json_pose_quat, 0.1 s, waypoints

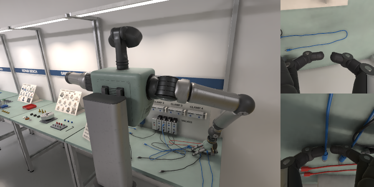R 440 -414 0, 22 14 -97, -35 93 5, 9, tips 0 -14 127, 23 102 129, 0 13 130, -23 102 129. L 457 500 203, 6 -3 -100, 34 94 0, 11, tips 0 15 129, 23 -101 130, 0 -14 131, -23 -101 130. Base. Camera -594 -458 793, 83 47 -31, 48 -88 -5
{"right": {"position": [0.440, -0.414, 0.000], "rotation": [0.121, -0.175, 0.976, 0.048], "gripper": 0.009, "thumb": [0.000, -0.014, 0.127], "index": [0.023, 0.102, 0.129], "middle": [0.000, 0.013, 0.130], "ring": [-0.023, 0.102, 0.129]}, "left": {"position": [0.457, 0.500, 0.203], "rotation": [0.034, 0.173, 0.984, -0.007], "gripper": 0.011, "thumb": [0.000, 0.015, 0.129], "index": [0.023, -0.101, 0.130], "middle": [0.000, -0.014, 0.131], "ring": [-0.023, -0.101, 0.130]}, "base": [0.000, 0.000, 0.000]}

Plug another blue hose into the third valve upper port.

{"right": {"position": [0.439, -0.414, -0.002], "rotation": [0.120, -0.175, 0.976, 0.050], "gripper": 0.002, "thumb": [0.000, -0.011, 0.129], "index": [0.023, 0.102, 0.130], "middle": [0.000, 0.008, 0.130]}, "left": {"gripper": 0.012, "thumb": [0.000, 0.016, 0.129], "index": [0.023, -0.103, 0.129], "ring": [-0.023, -0.103, 0.129]}, "base": [0.001, 0.000, 0.000]}
